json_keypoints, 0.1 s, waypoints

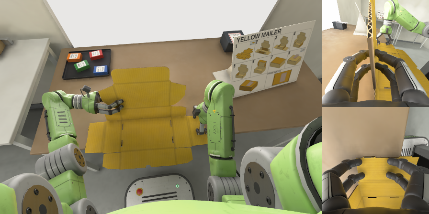R 370 -230 746, 0 6 -100, -100 5 0, 52, tips 18 -35 134, 18 33 134, -18 33 135, -18 -33 134. L 467 117 854, -6 -98 -18, -99 4 12, 0, tips 19 2 146, 18 -9 146, -18 -7 146, -18 5 145. Base. Camera 98 -9 1430, 49 -7 -87, -13 -99 0
{"right": {"points": [370.4, -236.3, 865.8, 406.5, -231.4, 745.9, 334.1, -227.9, 746.1], "thumb": [18.5, -35.3, 134.0], "index": [18.4, 33.2, 134.0], "middle": [-18.4, 32.8, 134.5], "ring": [-18.4, -33.2, 134.2]}, "left": {"points": [474.4, 234.6, 874.7, 457.0, 117.1, 854.7, 476.8, 116.3, 852.3], "thumb": [19.0, 2.5, 145.7], "index": [18.4, -9.2, 146.2], "middle": [-18.4, -7.3, 145.6], "ring": [-18.4, 4.7, 145.1]}, "base": [0.0, 0.0, 0.000]}

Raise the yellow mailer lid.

{"right": {"points": [370.4, -236.1, 865.8, 408.0, -231.4, 745.9, 332.5, -227.7, 746.1], "thumb": [18.5, -35.1, 133.8], "index": [18.4, 35.5, 134.4], "middle": [-18.4, 34.6, 134.7], "ring": [-18.4, -35.1, 134.3]}, "left": {"points": [444.5, 234.9, 874.6, 430.6, 117.4, 852.3, 450.5, 116.4, 854.4], "thumb": [18.6, -28.7, 123.0], "index": [18.4, 35.9, 110.9], "middle": [-18.4, 34.5, 112.6], "ring": [-18.4, -33.6, 115.0]}, "base": [0.3, 0.0, 0.000]}
